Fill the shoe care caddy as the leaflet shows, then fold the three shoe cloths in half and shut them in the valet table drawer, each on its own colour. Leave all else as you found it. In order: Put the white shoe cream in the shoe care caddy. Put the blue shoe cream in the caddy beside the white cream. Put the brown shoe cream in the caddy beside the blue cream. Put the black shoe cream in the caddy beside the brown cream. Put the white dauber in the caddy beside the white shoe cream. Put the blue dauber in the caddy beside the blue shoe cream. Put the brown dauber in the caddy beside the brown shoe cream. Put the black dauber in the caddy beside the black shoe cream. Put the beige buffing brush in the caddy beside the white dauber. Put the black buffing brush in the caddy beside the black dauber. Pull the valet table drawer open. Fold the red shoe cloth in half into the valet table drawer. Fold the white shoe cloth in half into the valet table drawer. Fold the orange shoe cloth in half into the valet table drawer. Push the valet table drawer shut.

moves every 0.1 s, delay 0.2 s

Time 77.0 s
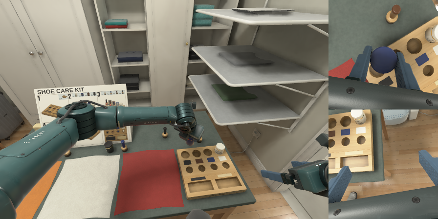C538 R590604313484579559597500526110e633542216 L530620358526590535580500440037e441560321 E512538

L537506493500508500500
L524513496500505499500
L512520498
L503521500
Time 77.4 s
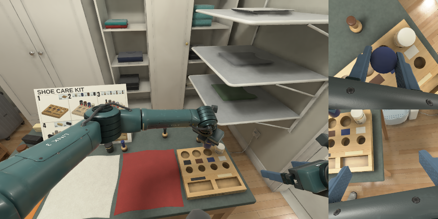C538 R590604313484579559597500526110e633542216 L549622355530590532572500430037e458561319 E512538

L500517500500500500500
L500510500
L500503500
hold
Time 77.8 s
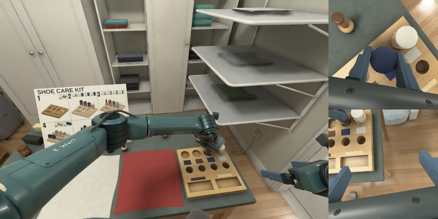C538 R590604313484579559597500526110e633542216 L550630354531590531571500430037e462565317 E512538

hold
L498501499
L497502499
hold
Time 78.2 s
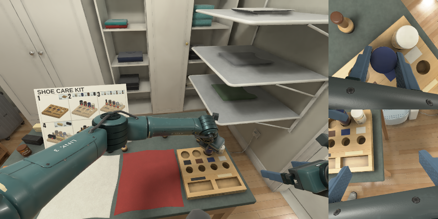C538 R590604313484579559597500526110e633542216 L550630354531590531571500430037e463565317 E512538

hold
hold
L500503500e500505498
L500506499
L500508499
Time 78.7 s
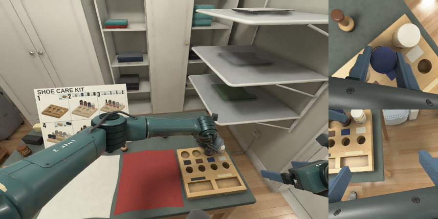C538 R590604313484579559597500526110e633542216 L550631354531590531571500430037e462565317 E512538

L500507500
L501507501
L501507500
hold
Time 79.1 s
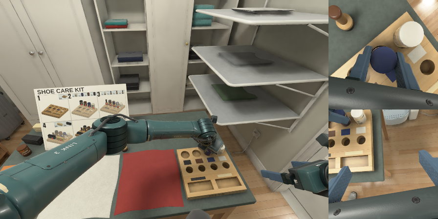C538 R590604313484579559597500526110e633542216 L550634354531590531571500430037e462568316 E512538

L500501500
hold
hold
L500502500500500500514
L500502500500500500512
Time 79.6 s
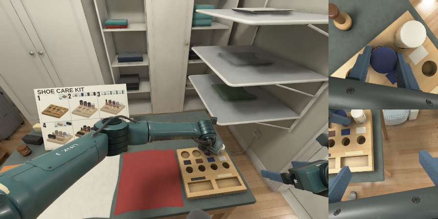C538 R590604313484579559597500526110e633542216 L550635354531590531571500430037e463568315 E512538

hold
hold
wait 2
L498490499
L497480497
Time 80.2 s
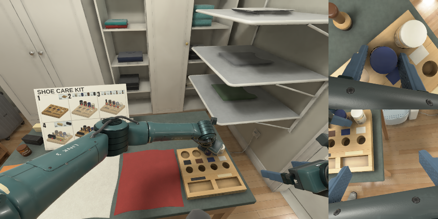C538 R590604313484579559597500526110e633542216 L550636354531590531571500430049e463568315 E512538

L495473496
L490471496500499500504
L477477497500496500500
L464485498500493500500
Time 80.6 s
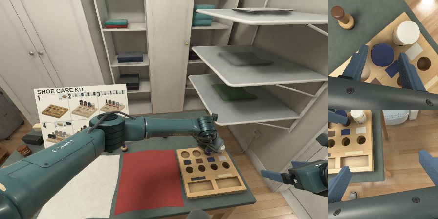C538 R590604313484579559597500526110e633542216 L549628353531590532571500430049e460565317 E512538

L455491499500491500500
L451495500500490500500
L449498500499490501500e456501498
L449499500499490501500
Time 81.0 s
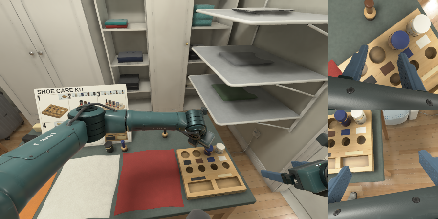C538 R590604313484579559597500526110e633542216 L535621352528589535577500437051e445561321 E512538

L449499500500489500500
L449499500500489500500
L448498499499489500500
L448498499499489501505
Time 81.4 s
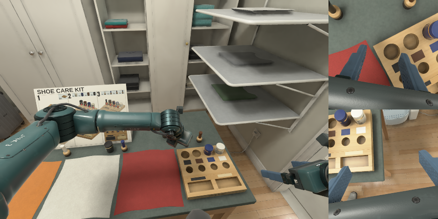C538 R590604313484579559597500526110e633542216 L512619352522590538586500450053e426561319 E512538

L447498500500490501500
L447498501500490500500
L449498501500490500500
L451498500500489500500
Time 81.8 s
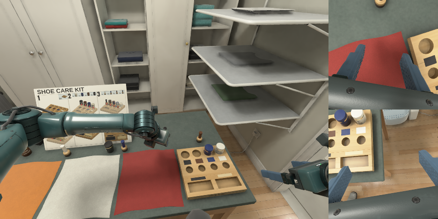C538 R590604313484579559597500526110e633542216 L489618351515590541593500464058e408559312 E512538

L450498498500489501500
L449499497500490501500
L449499498500490500500
L450500500499490500505
